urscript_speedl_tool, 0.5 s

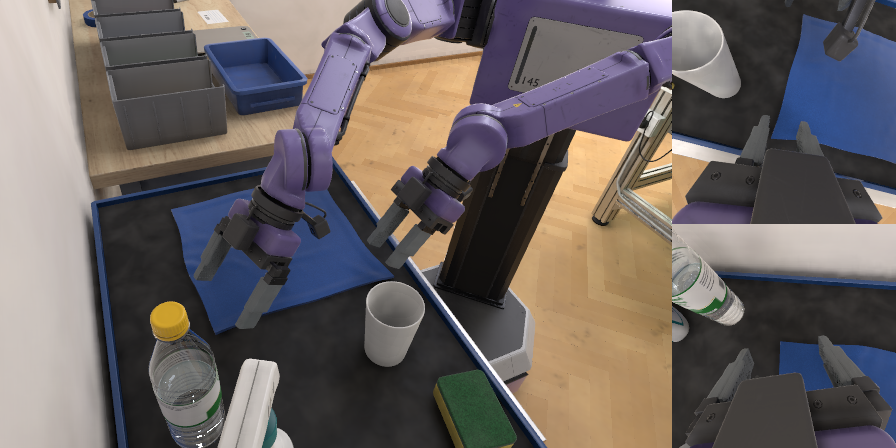R -115 513 412, -45 79 -41, -67 0 74, 94. L 111 514 513, -53 79 -31, -50 0 87, 40. Camera 1533, 4 67 74, 100 -6 0

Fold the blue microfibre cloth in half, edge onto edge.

speedl(in_tool([-0.020, 0.003, 0.046, 0.01, 0.11, -0.02]), a=5) # right
rq_move(124) # right
speedl(in_tool([-0.018, 0.004, 0.047, 0.01, 0.00, -0.01]), a=5) # left
rq_move(145) # left
